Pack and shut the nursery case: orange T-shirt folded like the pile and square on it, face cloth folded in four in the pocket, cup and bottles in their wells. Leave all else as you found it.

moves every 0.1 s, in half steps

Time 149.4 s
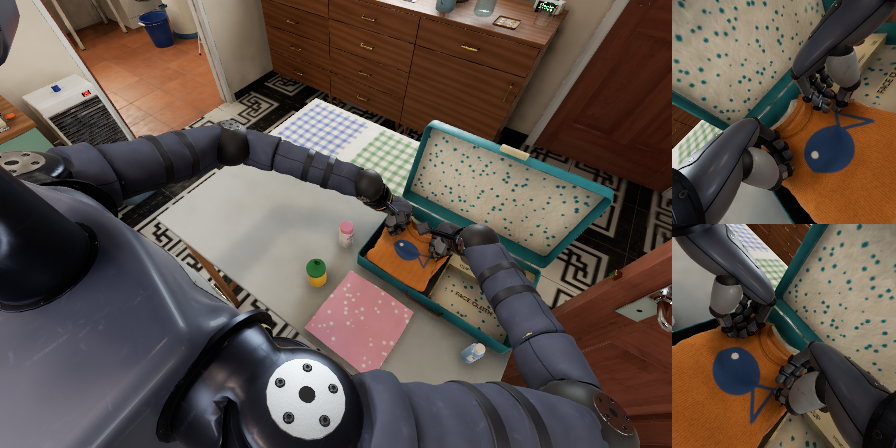C555 R562674349485599495525509597002t516537623i521553624m504555623r487553621l472556610e567603252 L539675367500599484415491448001t516463623i521447623m504446623r488448621l472445609e441606376

R511512513 L508512514t499503501
R513514514m500504503 L510512519
R514514515r500501500e500498516 L510512519t499502501
R514514515 L510512522r500500501l500501500
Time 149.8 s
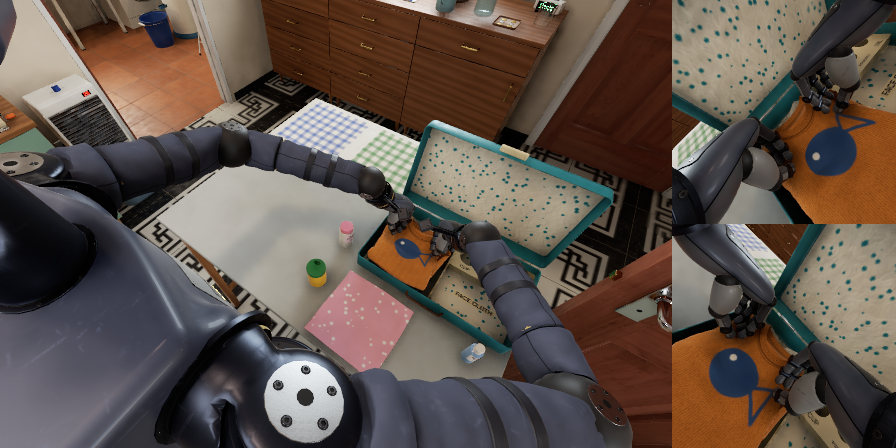C555 R563674352485599494525509596004t516534624i521552623m504553622r488552621l472555610e567603254 L540675368499599484415491448003t516465624i521448623m504447622r488449621l472445609e442606375

R514514515 L510512522m500497503
R512514511r500500501 L508512518
Li500495502
Ll500501500
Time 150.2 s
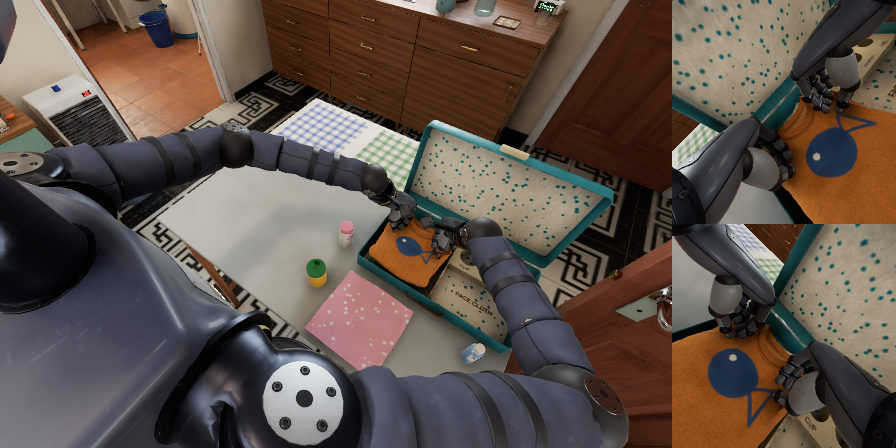C555 R564674353485599494525509597004t516533624i520552623m505553622r488551622l472555610e567603256 L541675370499599484415491448002t516466624i520448623m505448623r488450621l472447609e443605375

Li500496502
Lt499500500
hold
R509514505 L503512511
R509514508 L504510514r499499500
R509512508 L504508514
R509506505t499501500 L505504512
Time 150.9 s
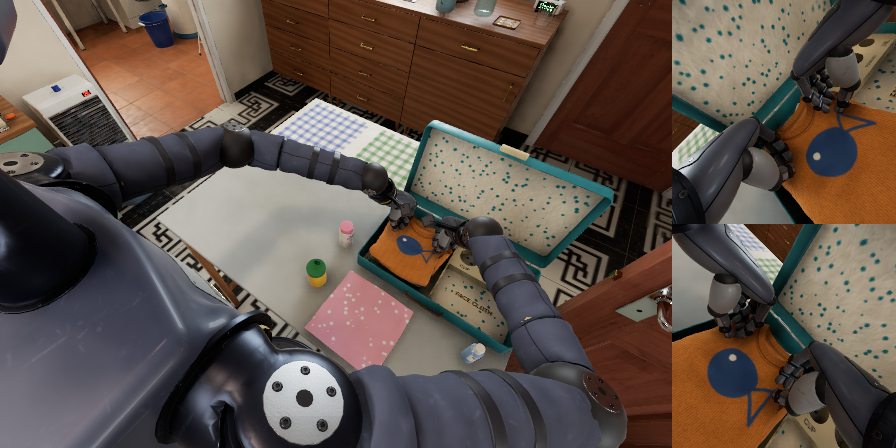C555 R565674354485599494525509596004t516533624i521552623m505553623r488551622l472555610e567603257 L541675371499599484415491448002t516465624i520448624m505448623r487450621l472447609e443605375

R505494503t499500500i500507502m499507503r500504500l500503500 L503492506t499501500i501494502m499494502r500496501l500497500
R503480499t499498500i500510502m500509502r500508500l500506500 L502478504t499503501i501491502m499492502r500491501l499492500
R501464498t499496500i500510501m500510501r500508499l500509500 L499462502t500506500i500489501m500489501r501490500l500487500e496474514
R499454495i501507501m500507501r500509500l501507500 L495454497t500503500i500493500m500494500r500492500l500493500
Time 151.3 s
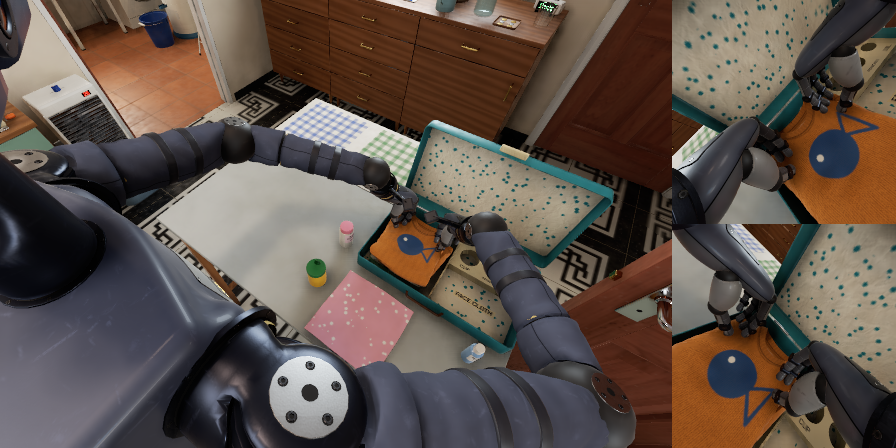C555 R566670354485599494524510596015t515531624i521561625m504561625r488558621l472561610e568601256 L542670372499599484415490447013t515468625i521440625m504440625r487442622l472439610e443602376

R494452490498502499500t500496500i500505500m500505500r500508500l501508500 L488456493499498502500t500505500i500494500m500494500r500491500l500492500
R493456484t500496500i500504500m500504500r500508500l500507500 L484460488l500495500
R492462477497502498500 L478460485500496504500t500504500i500496500m500496500r500495500l501495500
R491464467496504500500t500496500i500503500m500503500r500504500l500504500 L472460481t500504500i500496500m500496500r500496500l501496500
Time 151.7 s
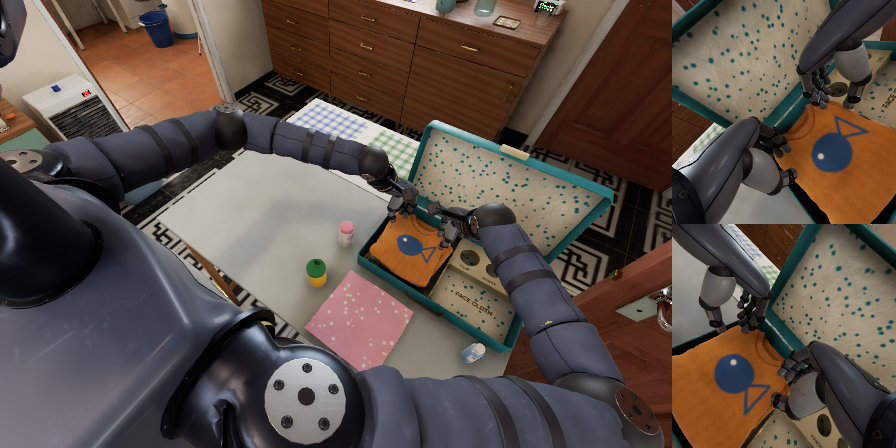C555 R564661351486599493526511596025t515527624i521567625m504567625r488568621l472570610e569597252 L538661370498599484417489446024t515473624i521434625m504434625r487433622l472431610e440598380

R487460458496504500500 L462462474500498504500
R483460449t500497500i500503500m500503500r500502500l500503500 L454462471500496504500t500503500i500497500m500497500r500497500l500497500e473474523
R482460443497502501500 L448462465
R483462437496504500500t500497500i500503500m500503500r500503500l500503500 L446460462498498503500t500503500i500498500m500497500r500497500l500497500
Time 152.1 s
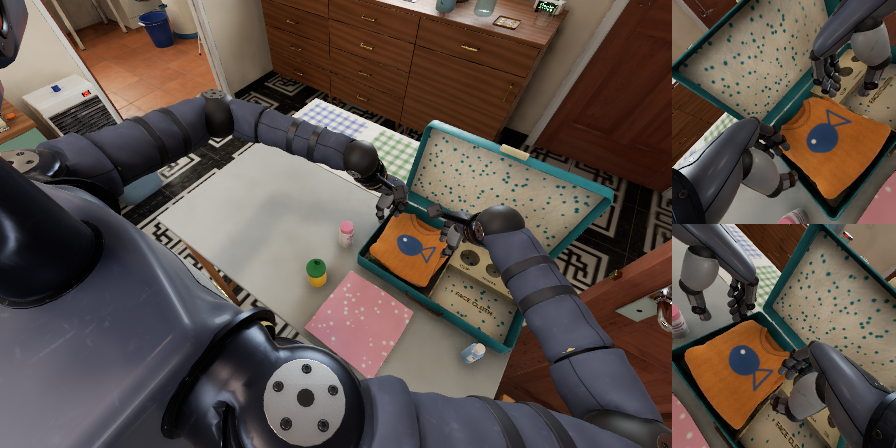C555 R561652340486599491528513595031t515524624i521570625m504571625r488570621l472573610e570592242 L529653364496599484418487444031t515476624i521430625m504430625r487429622l473428610e434593385

R482464432496504500500 L443460455500496504500m500498500
R480468435 L446462457500496504500i500499500
R486480460497502501500 L467478474
hold
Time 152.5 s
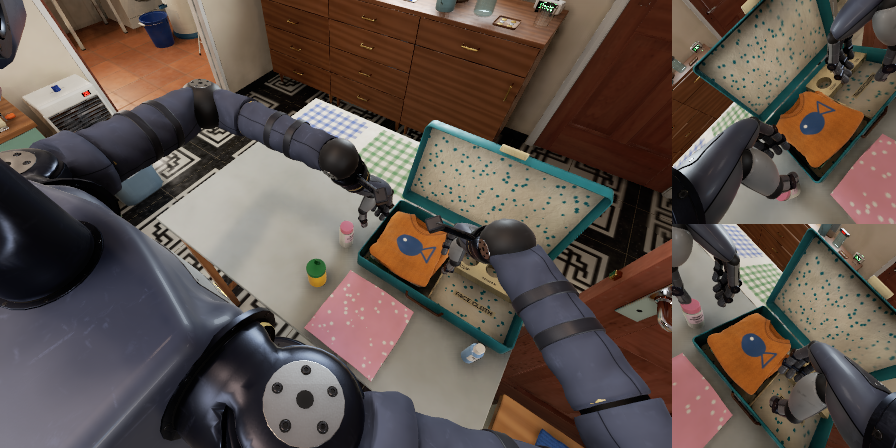C555 R558646327486598490531514594035t515522624i521572625m504572625r488573621l473575610e569587230 L519645355495598484420486442035t515478624i521428625m504428625r487427622l473426610e430590388

R501502503 L501502503
hold
hold
hold
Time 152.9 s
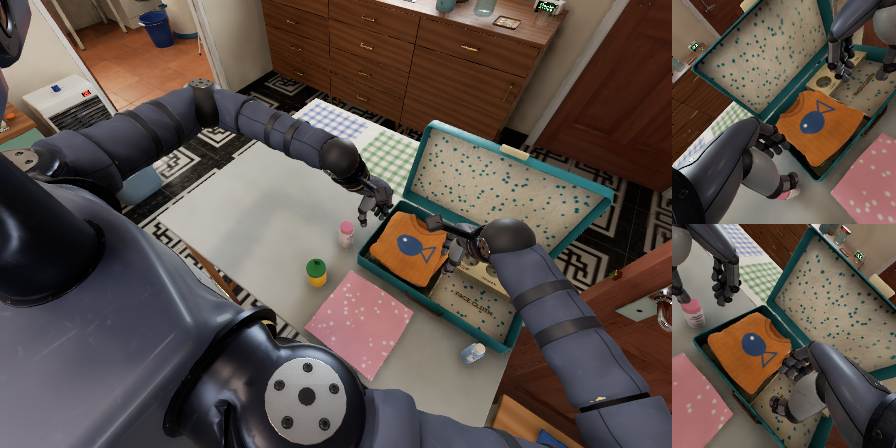C555 R558646328486598489531515594035t515522624i521572625m504572625r488573621l473575610e569587230 L519646356494598483420485442035t515478624i521428625m504428625r487427622l473426610e430590388

L500498496
R500500500 L500498496
hold
hold
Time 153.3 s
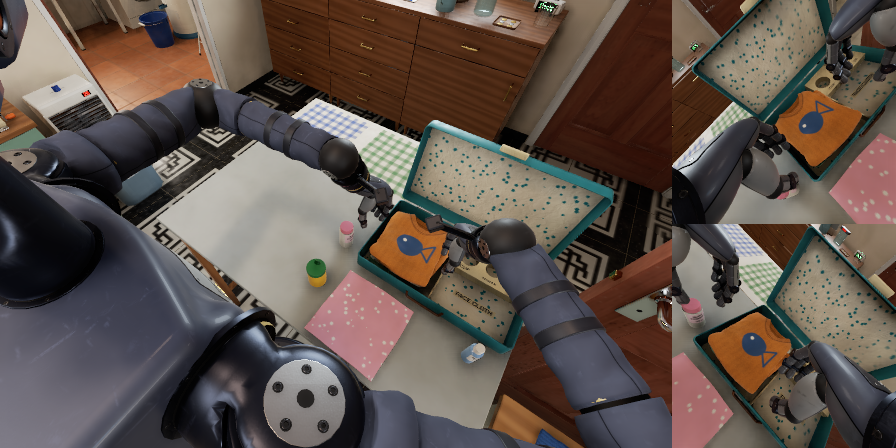C555 R558646328486598489531515594035t515522624i521572625m504572625r488573621l473575610e569587230 L519645355494598483420485442035t515478624i521428625m504428625r487427622l473426610e430590388

hold
R488504489504486498500 L483500478504514498500e490494506
R479508481506474497500 L467502458505528496500e481494510
R474510478507470495500 L463504448506532494500
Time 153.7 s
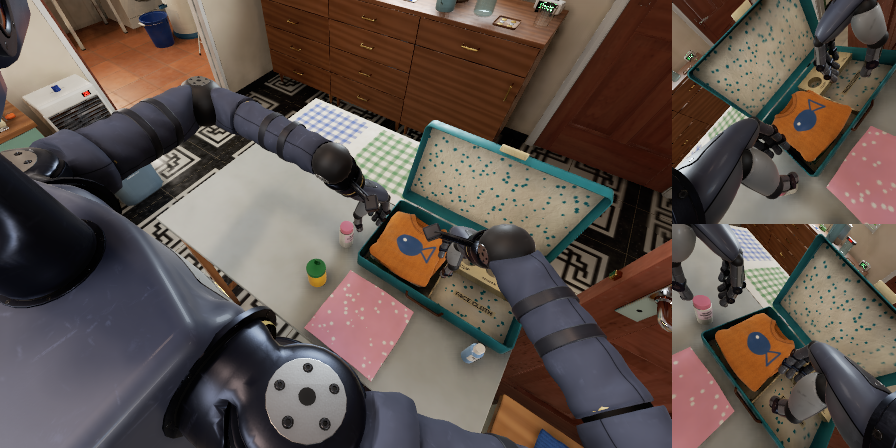C555 R556647326487599490524513596035t515522624i521572625m504572625r488573621l473575610e568587228 L517646352494599485416487448035t515478624i521428625m504428625r487427622l473426610e428589389

R471510479507470495500 L466506448506532494500
R473512482506468497500 L469508450505532496500
R476512486506468497500 L472510452505532496500
R473516487506468497500 L473512450506534494500
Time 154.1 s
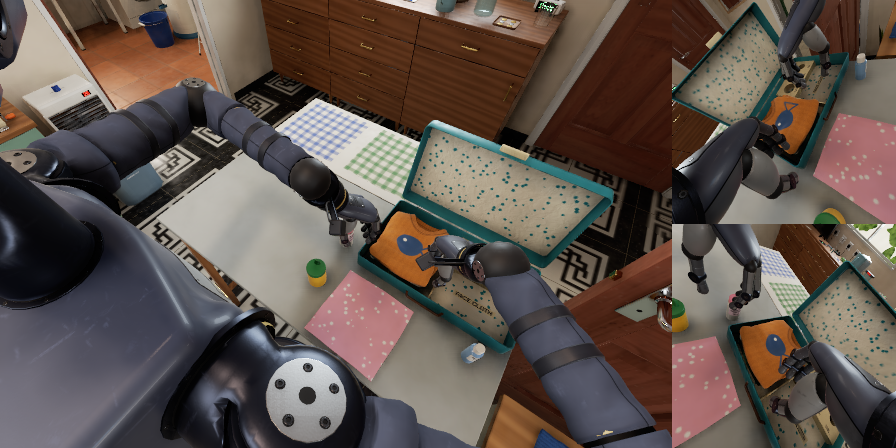C555 R550649322493600493499507600035t515522624i521572625m504572625r488573621l473575610e567586223 L509647340495600491404493472035t515478624i521428625m504428625r487427622l473426610e425591389

R471516486507470495500 L475514451506534494500
R470518485507470495500 L479516453506532494500e501504498
R469518486506470497500 L479518456506532497500
R469520489506468497500 L480518458506532497500
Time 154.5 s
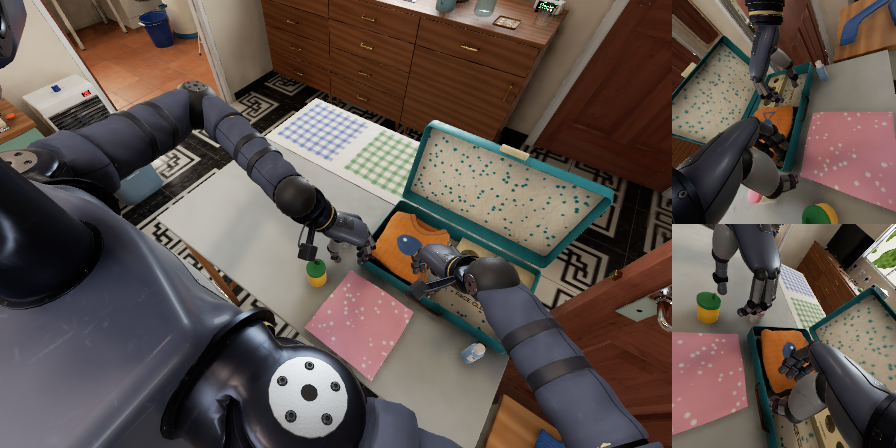C555 R545653319498600497479503598035t515522624i521572625m504572625r488573621l473575610e566586221 L505650331498600496400498493035t515478624i521428625m504428625r487427622l473426610e425592389

R471522490506470497500 L480518458505532496500
R473522491504472498500 L485520459502528497500
R472522493501474498500 L489520459501524498500
R471524495500476500500e505504519 L491524460500524500500
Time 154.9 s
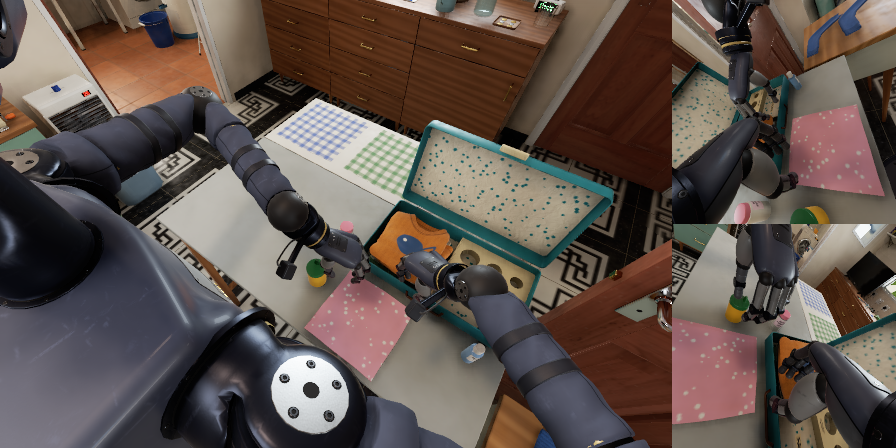C555 R538658317500600500456500590035t515522624i521572625m504572625r488573621l473575610e566588222 L501655321500600500402500517035t515478624i521428625m504428625r487427622l473426610e426594388

R470528496500476500500e506506522 L494528459498524499500
R469530498500476500500e504516521 L496534459498522499500
R464532498499476502500 L497538457500522500500
R465532501500476500500 L502540457500524500500e532510481
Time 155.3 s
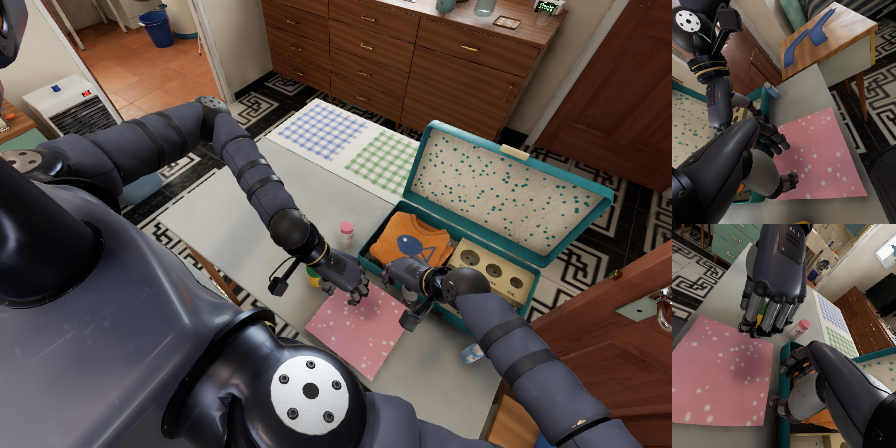C555 R531664317500600500440500580035t515522624i521572625m504572625r488573621l473575610e567591226 L500662312500600500406500534035t515478624i521428625m504428625r487427622l473426610e430598385

R466534503500474500500 L506540457500524500500e533512480
R465536505500474500500 L508544458500522500500e532518477
R462538506500476500500 L506546457500522500500
R464540507500476500500 L509548457498522499500
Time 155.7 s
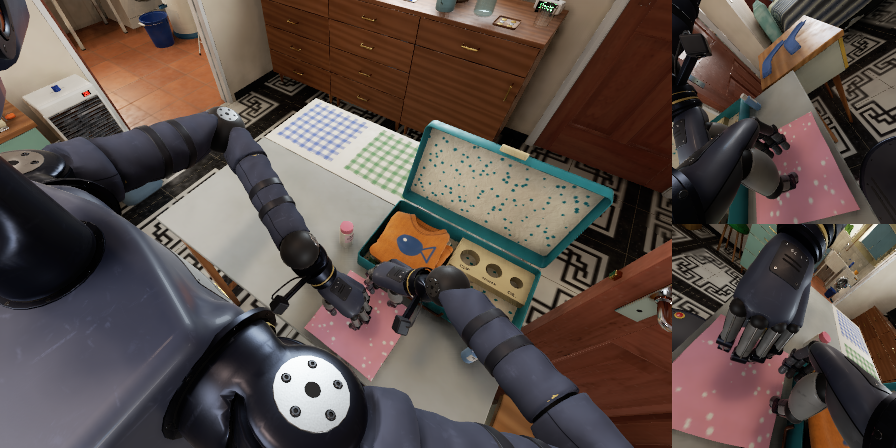C555 R524671317500600500428500569035t515522624i521572625m504572625r488573621l473575610e567596234 L501670304500600500412500548035t515478624i521428625m504428625r487427622l473426610e438601380

R468538507500478500500 L512546459498522499500
R481524505500486500500 L508528474500514500500
hold
L500500500
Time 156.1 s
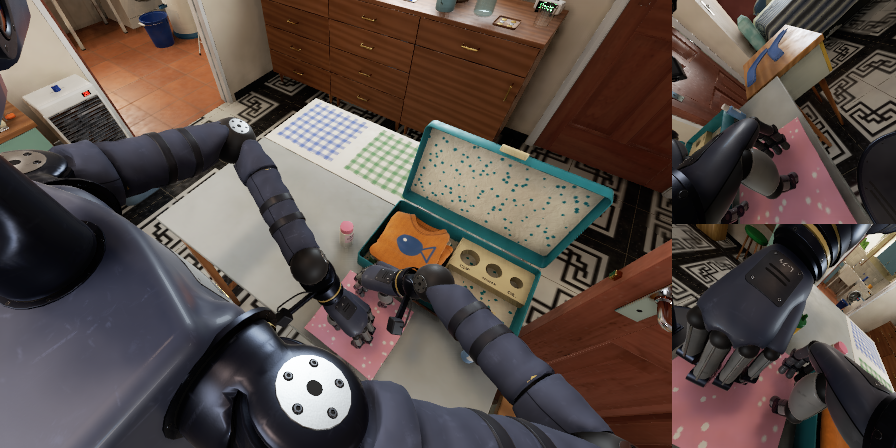C555 R519678319500600500419500559035t515522624i521572625m504572625r488573621l473575610e567601239 L503678297500600500419500559035t515478624i521428625m504428625r487427622l473426610e442604376

R498498499
R498500499 L500502500
R500510500 L499512497
R503520499 L500524493
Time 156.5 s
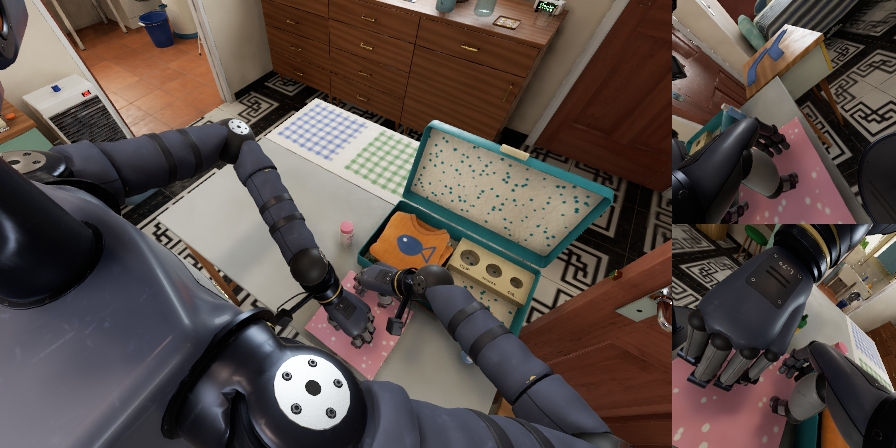C555 R519678319500600500419500559035t515522624i521572625m504572625r488573621l473575610e567601239 L503679297500600500419500559035t515478624i521428625m504428625r487427622l473426610e442605376

R502524501 L498526492
R501524503 L498524492
R501522503 L499520497
R500520500 L499518497
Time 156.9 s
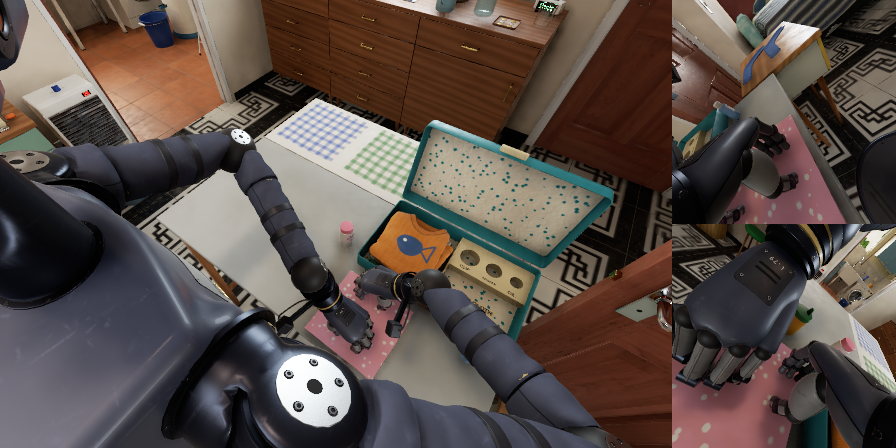C555 R519683319500600500419500559035t515522624i521572625m504572625r488573621l473575610e566603240 L503684296500600500419500559035t515478624i521428625m504428625r487427622l473426610e442609374

R500516500 L500514500
R500512500 L500512500
R500510500 L498512499
R500508500 L498510499
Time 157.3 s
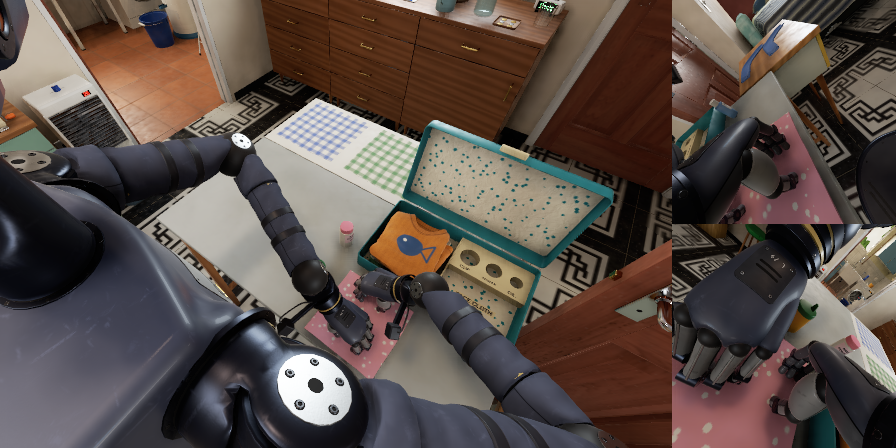C555 R519686319500600500419500559035t515522624i521572625m504572625r488573621l473575610e566605240 L503687295500600500419500559035t514478624i521429625m504428625r487427622l473426610e442611373

hold
Lt501500500
Li500499500
Rm500500501
Rt500502500i500498500m500498500r500498500l500498500 Lr500503500l500503500
Rt501509499i500496499r500494500l500494500 Lt501491499i500504500m500502500r500506500l500505500
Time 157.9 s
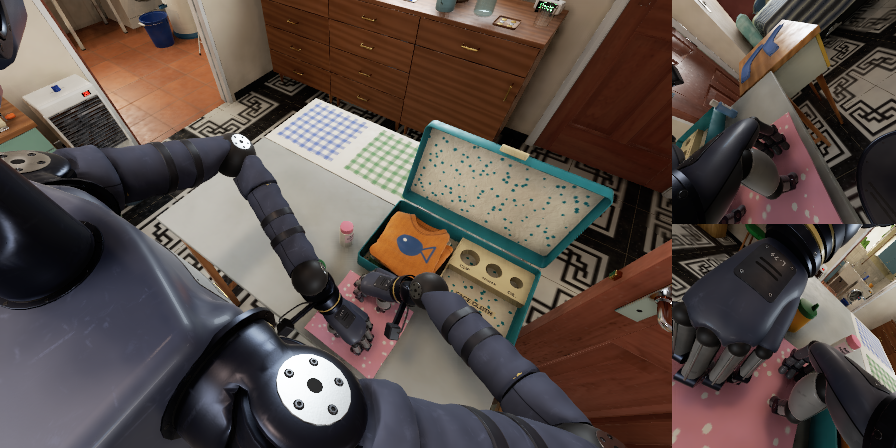C555 R519687319500600500419500559035t515521624i521571625m504572625r488573621l473574610e566605240 L503687295500600500419500559035t514479624i521428625m504428625r487428622l473426610e442611373

Rt501519496i500491498m500496499 Lt502481496i500509498m500504499
Rt502524493i500488497m500495498 Lt503474493i500513497m500506499
Rt502520494i500489498m500494499r500497500l500497500 Lt502479493i500512497m500507498r500503500l500503500
Rt501510497r500497500l500497500 Lt501490497r500504500l500504500
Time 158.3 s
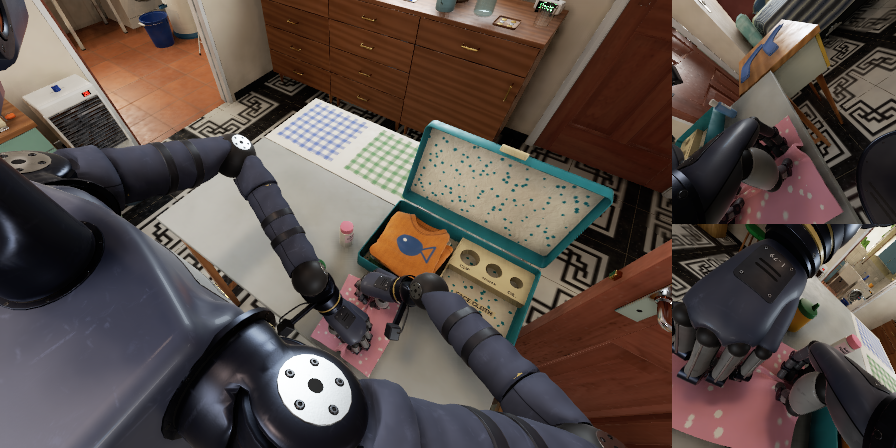C555 R519687319500600500419500559005t517543619i521561623m504566623r488567621l473569610e566605240 L503687295500600500419500559005t516457619i521439623m504434623r487434622l473431610e441611373

Rt500502500m500497500r500496500l500496500 Lt500499500i500504499m500503500r500504500l500505500
Rt499500501i500497500r500495500l500496500 Lt500500501i500504500r500503500
R500502500t499499501m500498501l500496500 Lt500498500i499505500m500503501r500503500l500503500
Rr500497500 Lt501496499i499506499l500502500
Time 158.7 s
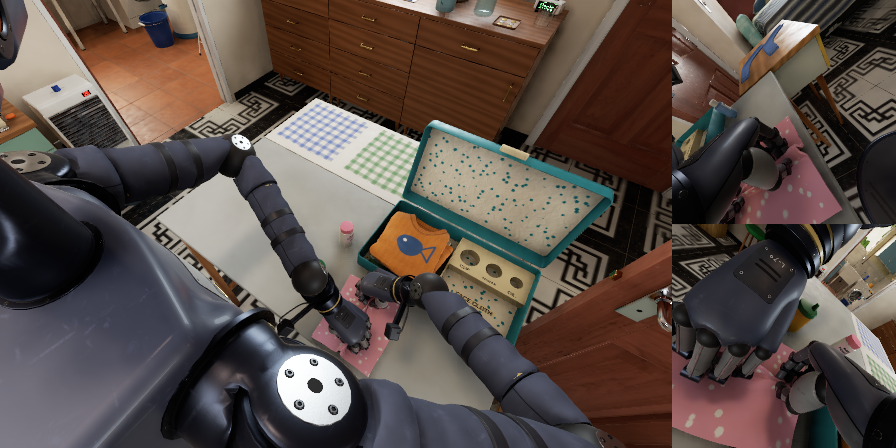C555 R519687319500600500419500559004t517543620i521560624m504563623r488562621l472564610e566605240 L503687295500600500419500559004t516457620i521439624m504437623r487438622l473436610e441611373

Rt500503499i500496499m500498500r500498500l500497500 Lt501493498i500508498m500504500r500503500l500503500
Rt500506498i499494498m500497499r500498500 Lt501492497i500508498m501504499r500503500l500503500
Rt500509497i499493498m500496499 Lt502489496i500510497m501505499
Rt501517493i499488496m500495499 Lt502486494i499512496m500506498r500502500l500502500
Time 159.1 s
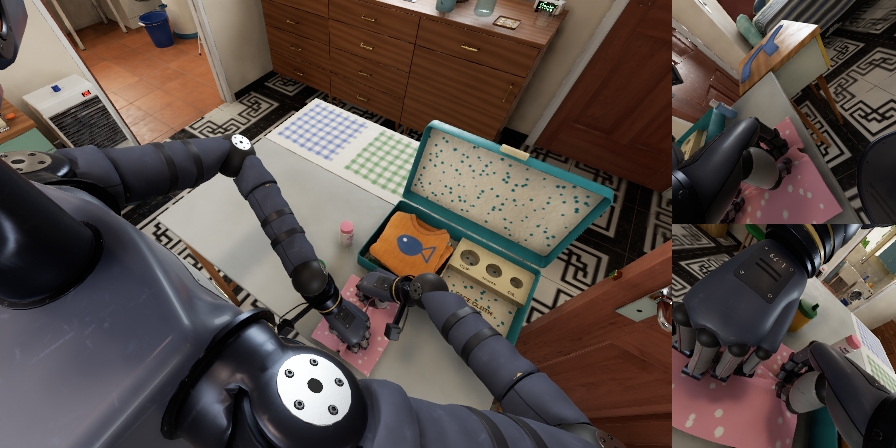C555 R519687319500600500419500559001t517544620i521559624m504560624r488559621l472561610e566605240 L503687295500600500419500559002t516457620i521441624m504439624r487442622l473440610e441611373

Rt502521490i500485495m500494498r500499500l500499500 Lt503482492i499514495m500507498
Rt503523487i500482493m500493497r500498500l500498500 Lt503478489i499517494m500508497r500502500l500502500
Rt503523487i499481493m500493498r500497500l500497500 Lt504476487i499518493m501509497
Rt503522487i498480492m500494498 Lt504474485i499520492m501510496r500502500l500502500
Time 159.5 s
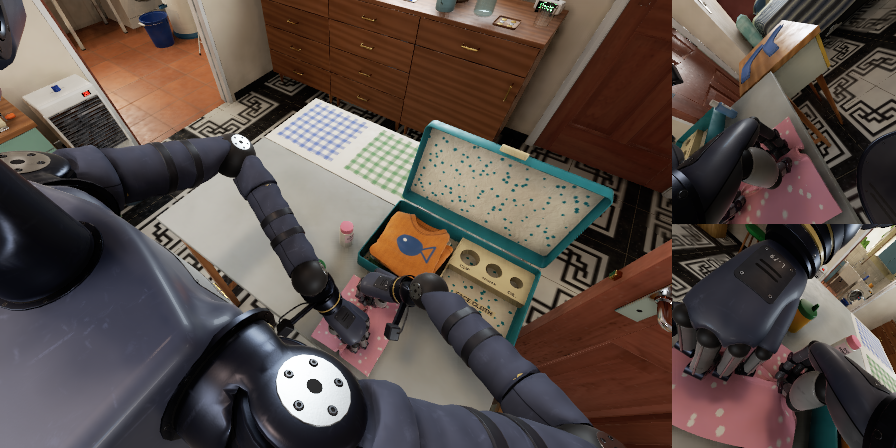C555 R519687319500600500419500559000t517549619i522559625m504556623r488557621l472559610e566605240 L503687295500600500419501559001t516456621i520441625m504440624r487443622l473442610e441611373

Rm501494498r500498500l500498500 Lt504473485r500502500
Rt503522487i497480491m501493497r500498500l500498500 Li501521492m500510496l500502500
Rt502522487r500498500l500498500 Lt505472485i502521491r500502500
Rt504518489i499483492m500495498r500498500l500498500 Lt504472484m500511496
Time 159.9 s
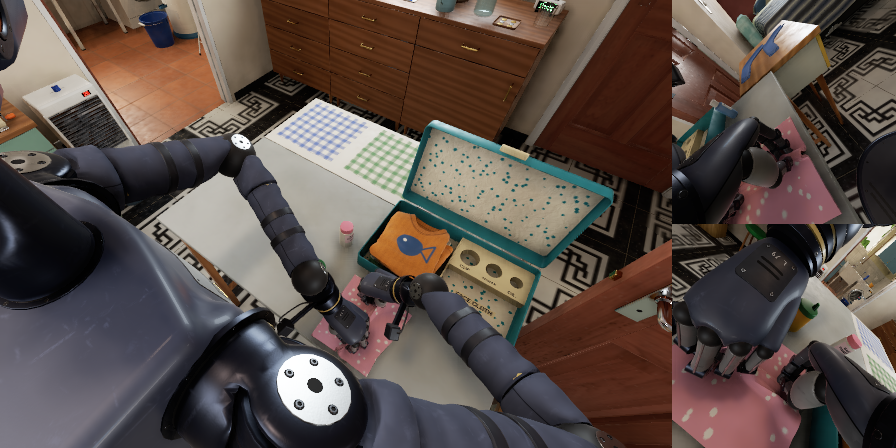C555 R519687319500600500419500559000t514553617i516556624m504553622r488554621l472556610e566605240 L503687296500600500419501559000t518455621i527443625m504442624r487445622l473444610e441611373

Rt505519489r500498500 Lt502472484i493520491m501510496r500502500l500502500
Rt501489507i505499501m500500503r500495500l500494500 Li490516493m501510496
Ri505498501 Lt503473484r500502499
Rt500490506i503495500m500499502r500495500l501495499 Li491517493
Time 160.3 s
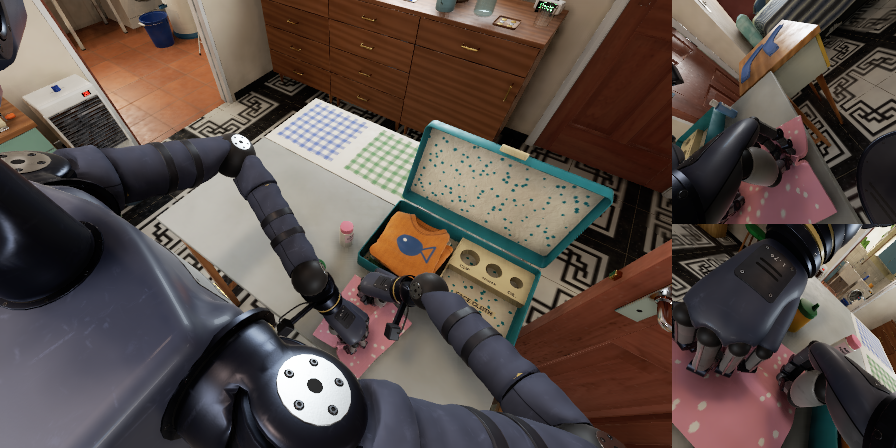C555 R519687319500600500419500559000t515551620i520558626m504552624r488550622l472551610e566605240 L503687295500600500419500559000t515454620i526444625m504444624r487447622l473445610e441611373

Rt500493505i501493500m500497501 Lt505473484i493519492l500501500
Rt500498502i500493499m500496500 Li494520491r500501500
Rt500502501i500492499m500495500 Lt506472484
Rt501507497i499492497m500497498 Lt507472484i497521491m501511496
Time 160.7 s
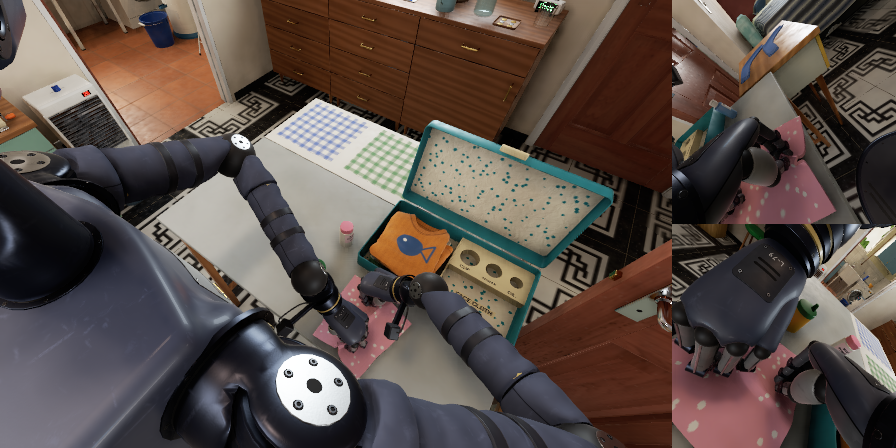C555 R519687319500600500419500559000t515544625i522554626m504550626r488547622l473549609e566605240 L503687295500600500419500559000t513454621i522444625m503443625r487448622l473446610e441611373

Rt501511495i499491497 Lr500501500
Rt501505497i499495498m500501499r500504500l499504501 Lm502512495l500501500
Rt500495500i500503500m500505500r500508500l499506500 Lt506471483i496521490r500502500
Rt500491500i500508500m500508500r500508500l500508500 Lt506470483m502512495
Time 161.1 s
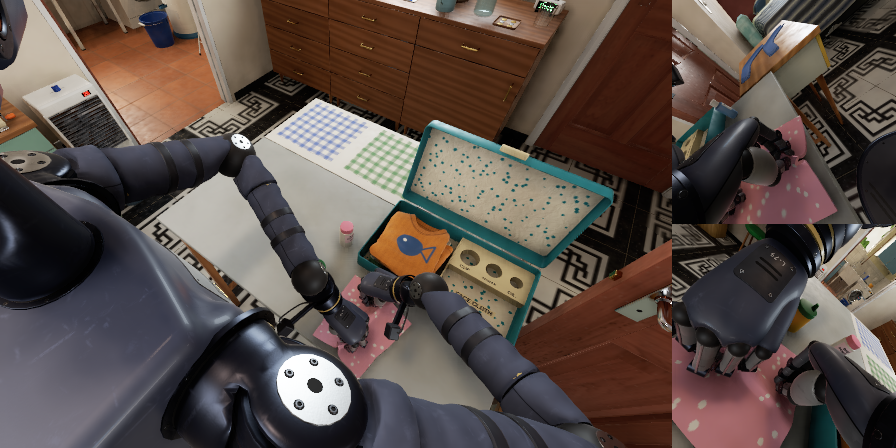C555 R519687319500600500419500559000t515544624i521553626m504551625r488551621l472552609e566605240 L503687295500600500419500559000t514454621i523444625m504443625r487448622l473447610e441611373

Rt500490501i500506500r500508500l501506500 Ll500501500
Rt501491501i500505500m501506501l500506500 Li498522490
Rt501493501i500503500m501505501 Lm501513494
hold
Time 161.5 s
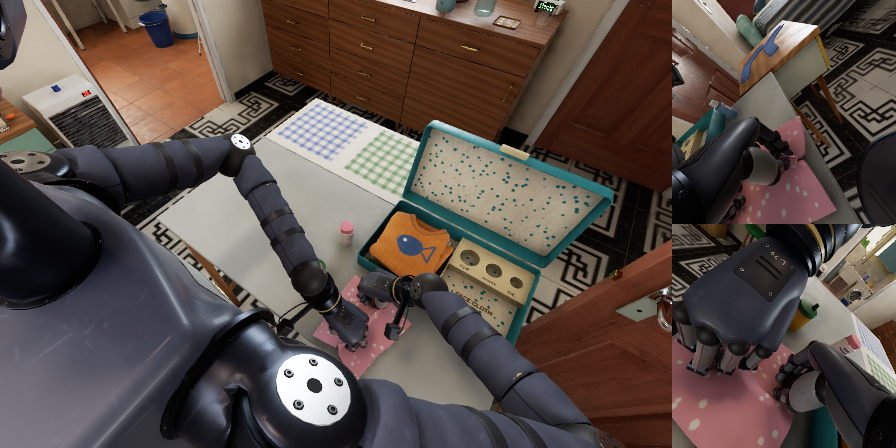C555 R519687319500600500419500559006t515536624i521558625m504557625r488558621l472560609e566605240 L503687295500600500419501559000t512454621i522444626m503442625r487449622l473448610e441611373

Rt500492500i500506500m500508501r500504500l500504500
Rt500492500i500506500 Lt508470482
Rt500488500i499510500m500510501r500506500l500506500
Rt500490500i499509500l500505500
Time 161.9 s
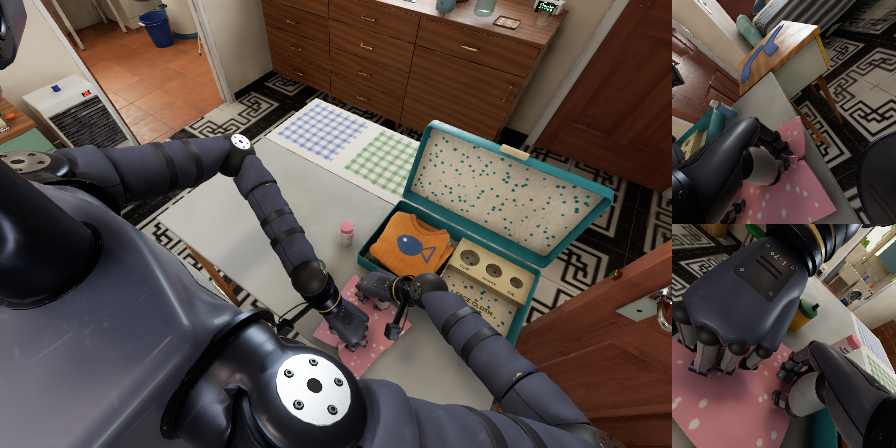C555 R519687319500600500419500559019t515529624i521563625m505564625r488563621l472564609e566605240 L503687295500600500419501559000t512454621i521444626m502442625r487449622l473448610e441611373

Rt500489500i499511500m499511501r500506500l500507500
Rt500491500i500509500
Rt500489500i500510500m499512500r500507500l500507500
hold
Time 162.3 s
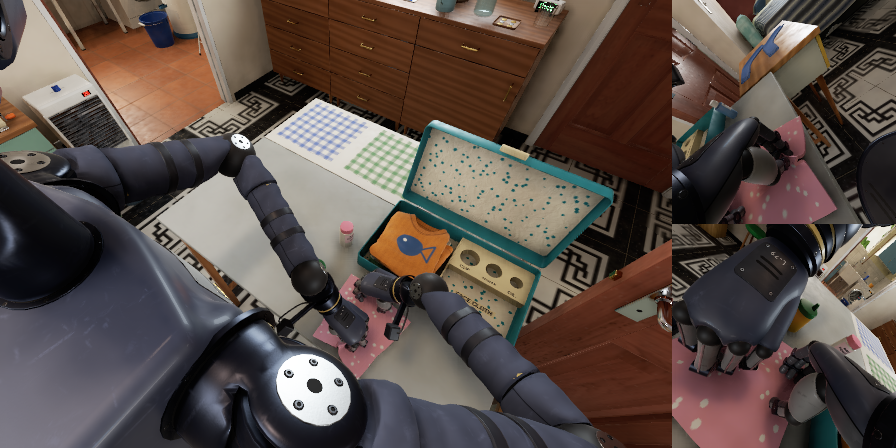C555 R519687319500600500419500559040t515519623i520574624m504573625r488569621l472572609e566605240 L503687295500600500419500559000t512454621i521444626m502442625r487449622l473448610e441611373

Rt500501500i501503500m500502500r500499500l500499500
R503502499501500503500t501517499i500493500m500494500r500497500
R503502499504500505500t502531494i500485499m501489499
R503502499504500505500t504540486i500479496m501487497
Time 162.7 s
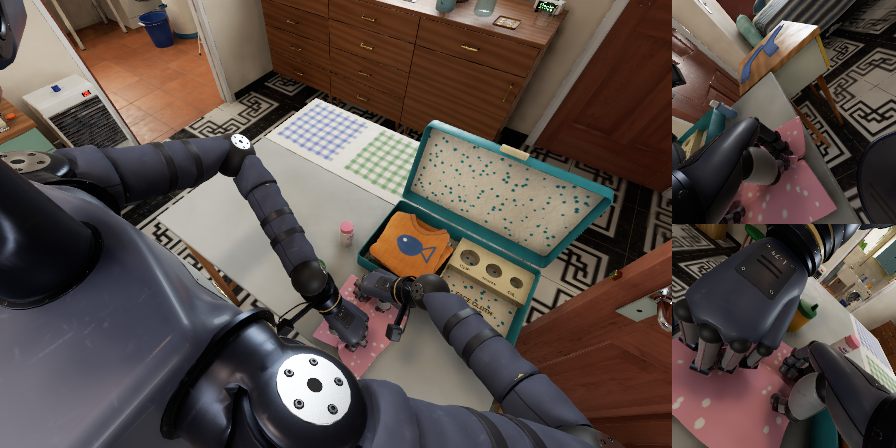C555 R519687319499600501419498559024t516531622i520570624m504571624r488569621l472571609e566605240 L503687295500600500419501559000t512454621i521444626m502442625r487450622l473448610e441611373

R503502499503500506500t503526490m500490498r500498500l500498500
R502500501t500506498i500494498m500493499r500495500l500495500
Rt499497503i500497500m500498501r500494500l500494500
Rt499493504i500498501r500495500l501495500
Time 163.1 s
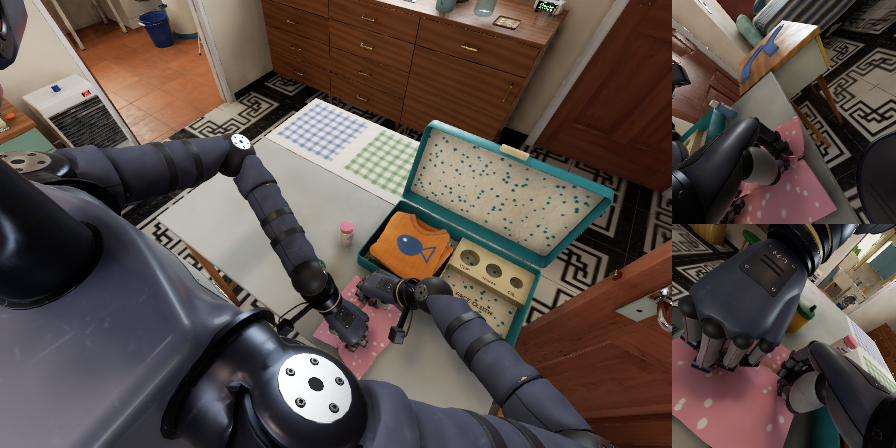C555 R519687319496600503420495559001t517547618i521563623m504562623r488564621l472566609e566605239 L503687295500600500419500559000t512454621i521444626m502443625r487450622l473448610e441611373

Rt499491504i500499501m500499501r500496500l501496500
Rt499493503r500497500l500496500
Rm500499501r500497500
Rt499497501i500501500
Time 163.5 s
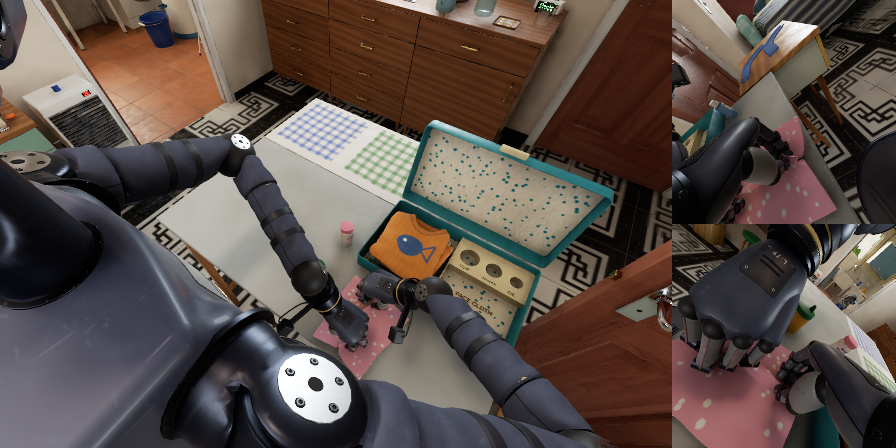C555 R519687319496600503419495559008t516539622i521562624m504562624r488560621l472562609e566605239 L503687295500600500419500559000t512454621i521444626m502443625r487450622l473448610e441611373

Rt500497501l500499500
R500496500t500496501r500499500
R498482499499500497500t500496501i500502501
R497472501
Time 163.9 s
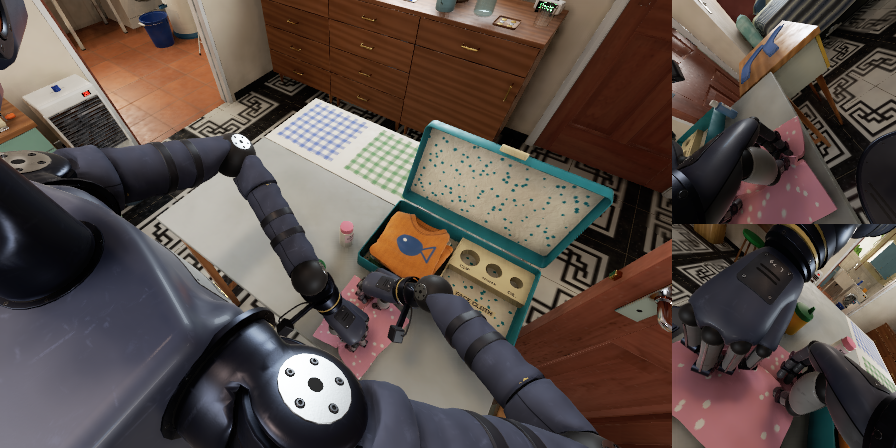C555 R519684319497600503419496559013t516534623i521564625m504561625r488558621l472560609e566604238 L503687295500600500419500559000t512454621i521444626m502443625r487450622l473448610e441611373

R497476501499500497500t499490501i500506501m500508500r500510500l500509500
R500486500497500498500t499487501i500508500m500511500r500513500l500510501
R502494501r500512500l500510500
Rl500507500
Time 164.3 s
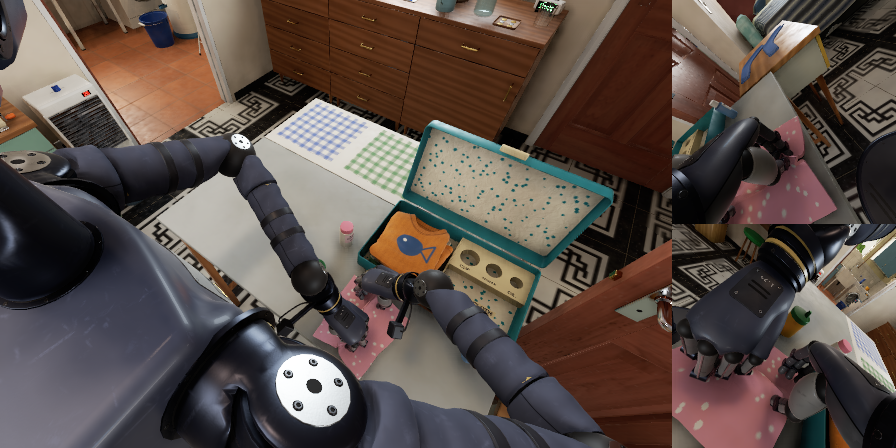C555 R519682319498600501419498559034t514522624i521572625m504571625r488571621l472571610e566603238 L503687295500600500419500559000t512454621i521444626m502443625r487450622l473448610e441611373

R500500500i500501500
R498500499
hold
R500500500
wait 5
R502500501
hold
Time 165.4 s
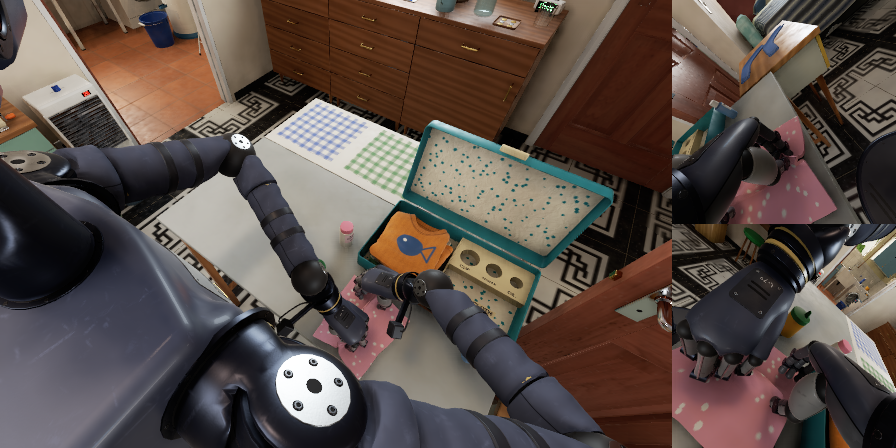C555 R519681319498600501419498559036t514521624i521572625m504572625r488572621l472574609e566603238 L503687295500600500419500559000t512454621i521444626m502443625r487450622l473448610e441611373

hold
R504510498502500501500
R506518497
R507518495502500501500
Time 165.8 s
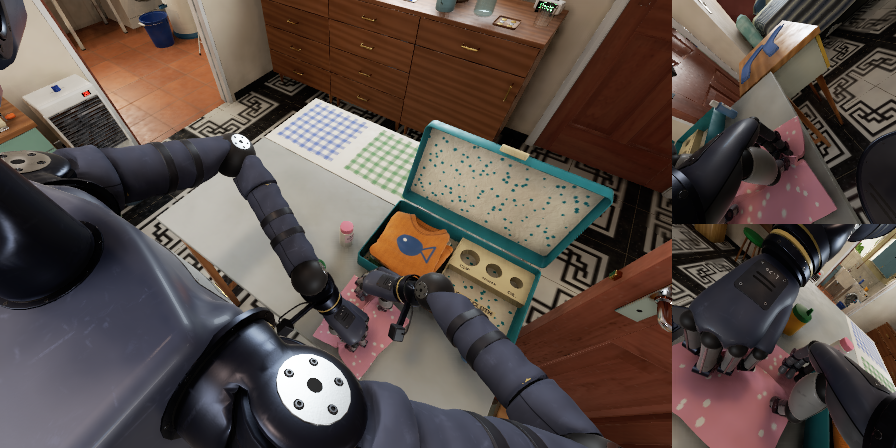C555 R520684318498600502419497559036t514521624i521572625m504572625r488572621l472574609e566603238 L503687295500600500419500559000t512454621i521444626m502443625r487450622l473448610e441611373

R504514498501500503500
R504514498
R502512501
R500510500e501498505
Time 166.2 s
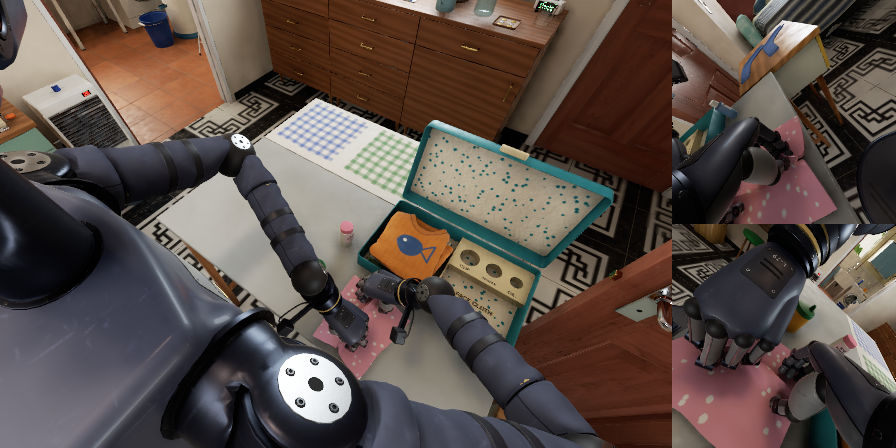C555 R520686318497600502419496559036t514521624i521572625m504572625r488572621l472574609e566605238 L503687295500600500419500559000t512454621i521444626m502443625r487450622l473448610e441611373

R500508500
R500506500
Rt501501500
hold
hold
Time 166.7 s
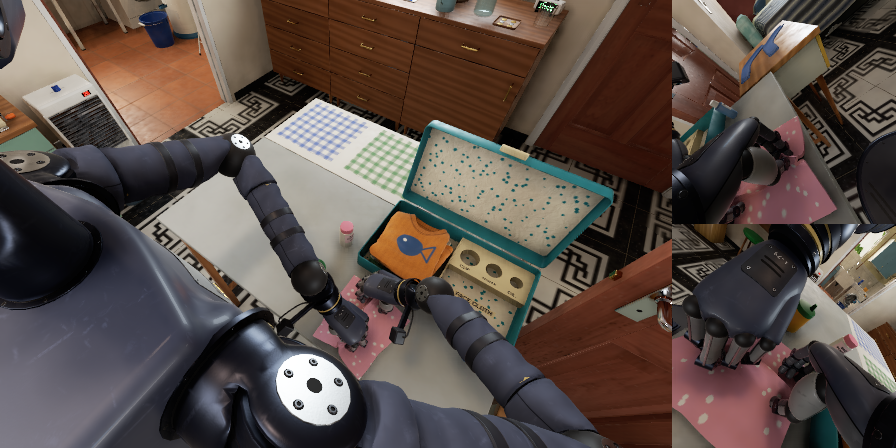C555 R520687318497600502419496559036t515521624i521572625m504572625r488572621l472574609e566604239 L503687295500600500419500559000t512454621i521444626m502443625r487450622l473448610e441611373

Rt501504500i500498500r500495500l501495500
R500506500t502515497i500493499m500497499
Rt503529491i499486496m500493498
Rt504538484i499480494m500489497r500498500l500497500
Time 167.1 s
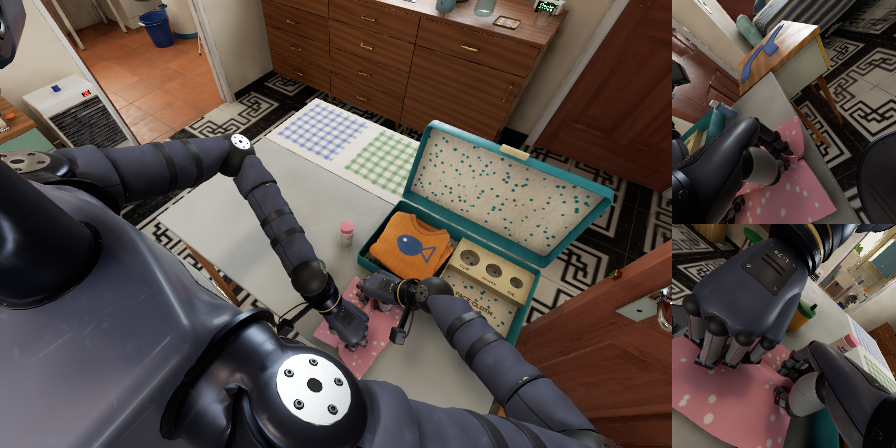C555 R520687318497600502419496559017t516535621i521565624m504569624r488568621l473570609e566604239 L503687295500600500419501559000t512454621i521444626m502443625r487450622l473448610e441611373

R501504498t503528487i499484495m500490498r500497500l500497500
Rt502517492i500486496m500492499r500495500l500496500
Rt502515493m500493499r500495500l500495500
R502504501r500495500l500495500
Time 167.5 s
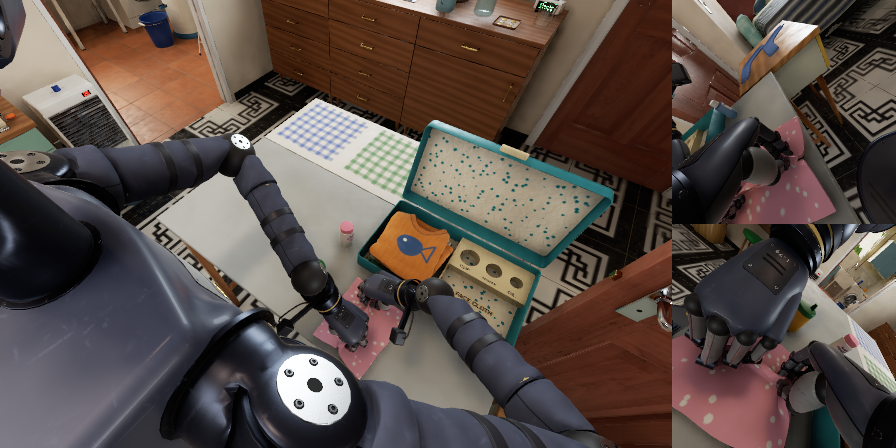C555 R520687318496600502419496559000t517546618i521561624m504562624r488562622l473564610e566604239 L503687295500600500419500559000t512454621i521444626m502443625r487450622l473448610e441611373

Rt501513494i499486496m500493498r500496500l500496500
R500504500t501514493r500497500l500497500
Rt501516493i499485495m500493498r500498500
Rt502519491i500483494m501492498r500498500l500498500
R503506499499500497500t503522489i500481493m501491497
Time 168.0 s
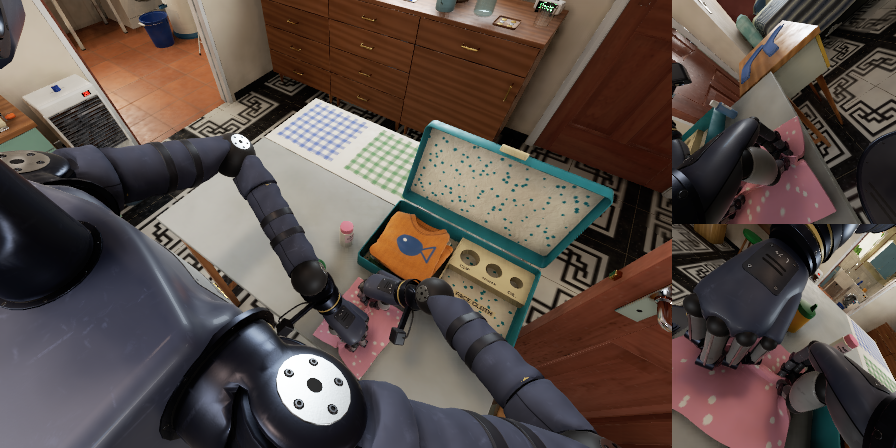C555 R520687318496600503420496559000t517546619i520561625m504561624r488558622l473560610e566604239 L503687295500600500419500559000t512454621i521444626m502443625r487450622l473448610e441611373

Rt503522488m501490497r500498500l500498500
Rt503523487i499479492m500489496r500498500
R503506499t503524487l500498500
Rr500498500
R503506499t503525486i500478491m501489496l500498500
hold
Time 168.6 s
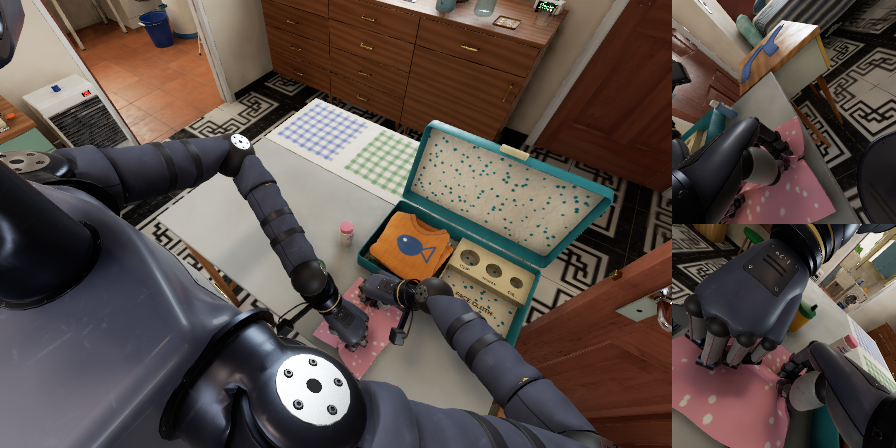C555 R520687318497600503419496559000t516546620i519561625m503560625r488555622l472557610e566604239 L503687295500600500419501559000t512454621i521444626m502443625r487450622l473448610e441611373

Rr500499500
Rt504525485m501488495
Rr500499500
Rt503524487m501489495
R504504500t503521489i501480492m501490496
R504502500t502519490i501481493
R503502499499502502500t501513495i500485495m501492497r500501500l500501500
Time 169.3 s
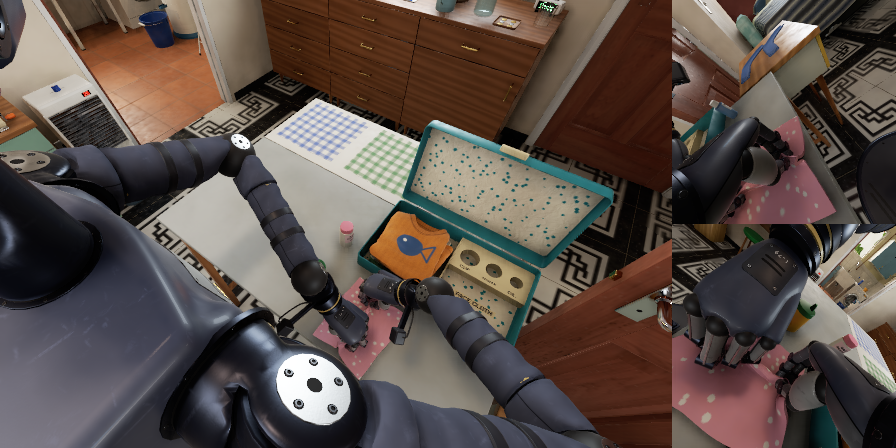C555 R520687318497600503419496559000t518546620i522561626m504559625r488554622l472556609e566604239 L503687295500600500419501559000t512454621i521444626m502443625r487450622l473448610e441611373

R501500498t498498501i498493498m501498499r500505500l500504500
R501498498500502500500t497488504i499499500m500501500r500507500l500506500
R499498497500502500500t497485504i500501500m500503500r500507500l500507500
R501496498500504500500t497483503i500505500m500507500r500507500l500507500
